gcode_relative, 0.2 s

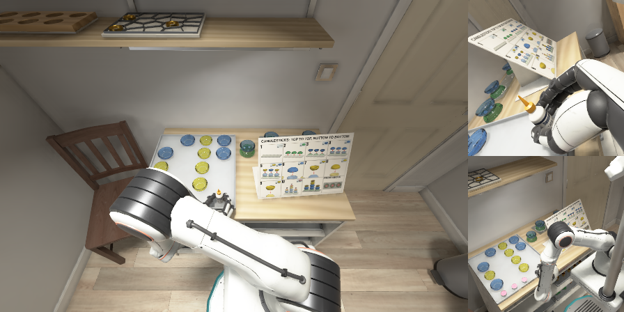R 410 220 56, 92 -16 -36, -18 -98 0, 28, tips 21 38 177, 34 87 178, 9 88 178, -14 59 84, -31 58 76. Base. Head 0 50. Camera 17 159 828, 64 0 -77, 0 -100 0

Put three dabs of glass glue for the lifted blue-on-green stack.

G91 G1 X-1.8 Y-0.2 Z20.4 A0.0 B0.0 C0.0 S13.3
